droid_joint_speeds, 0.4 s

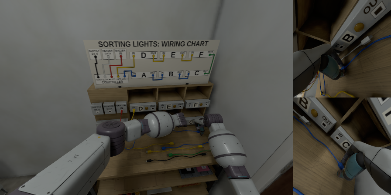R joints 40 23 -2 83 16 -71 -13, 803 -439 23, 3 -24 -97, 99 12 0, 16, tips 21 32 154, 23 84 155, 8 54 93. L joints 83 -3 -93 56 34 -101 79, 772 -87 22, -20 42 -88, -90 -44 -1, 2, tips 22 -43 154, 23 -76 157, 9 -54 92. Torso joints 540. Base. Head 0 29. Camera 156 0 695, 88 0 -48, 0 -100 0

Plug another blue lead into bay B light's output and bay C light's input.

[0.00, 0.00, 0.00, 0.00, 0.00, 0.00, 0.00, 0.86, 0.000, 0.000, 0.000, 0.000, 0.000, 0.000, 0.000, 0.000, 0.000, 0.00, 0.00, 0.00, 0.00, 0.00, 0.00, 0.00, 1.00, 0.005, -0.050, -0.020, 0.008, 0.047, -0.022, 0.000, 0.001, -0.012, 0.000, 0.000, 0.000, 0.000, 0.00, 0.00]
